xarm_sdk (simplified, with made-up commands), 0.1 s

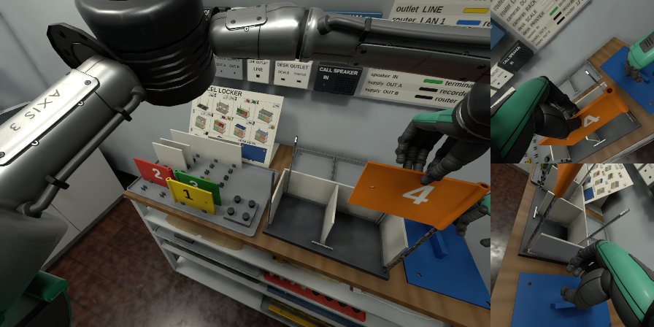R 448 -400 192, 0 0 -100, 50 87 0, 25, tips 15 27 124, 21 67 126, 4 67 125, -12 67 122, -27 70 109. L 412 -206 369, 0 -1 -100, -98 19 -1, 1, tips 14 -36 125, 20 -52 126, 4 -53 124, -13 -50 122, -28 -50 109. Base. Head 15 40. Camera 97 22 613, 72 20 -67, 27 -96 -1
right.set_servo_cartesian([448.4, -399.9, 192.1, -179.9, 0.0, 150.0])
right.set_gripper_position(219)
right.move_thumb(14.8, 26.9, 124.3)
right.move_index(20.9, 66.7, 125.7)
right.move_middle(4.1, 66.6, 125.4)
right.move_ring(-12.4, 67.0, 121.7)
right.move_little(-27.5, 69.6, 109.4)
left.set_servo_cartesian([412.4, -206.3, 369.3, -179.6, -0.5, -101.2])
left.set_gripper_position(10)
left.move_thumb(14.4, -36.3, 124.8)
left.move_index(20.2, -52.3, 126.0)
left.move_middle(3.7, -52.7, 124.1)
left.move_ring(-12.9, -50.4, 122.3)
left.move_little(-28.1, -50.2, 108.8)
base.move(0.0, 0.0, 0.0)
head.move(15.4, 40.0)

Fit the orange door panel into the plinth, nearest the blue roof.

right.set_servo_cartesian([448.5, -399.7, 192.0, -179.9, 0.0, 150.0])
right.set_gripper_position(215)
right.move_thumb(14.6, 27.3, 124.4)
right.move_index(20.9, 66.7, 125.9)
right.move_middle(4.1, 66.8, 125.7)
right.move_little(-27.3, 69.8, 109.3)
left.set_servo_cartesian([411.3, -205.8, 349.0, -179.7, -0.5, -101.1])
left.set_gripper_position(0)
left.move_thumb(14.2, -55.2, 117.9)
left.move_index(20.8, -45.6, 122.9)
left.move_middle(3.8, -51.3, 123.5)
left.move_ring(-12.6, -47.4, 120.7)
left.move_little(-27.9, -50.1, 108.8)
base.move(0.1, 0.0, 0.0)
